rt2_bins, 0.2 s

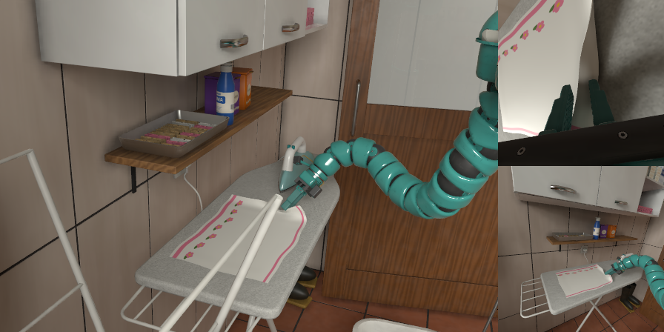R 631 -378 913, 53 45 -72, 0 -85 -53, 22. Camera 272 985 1567, 32 -88 -35, -94 -35 4

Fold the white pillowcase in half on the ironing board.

0 129 125 127 128 128 128 234
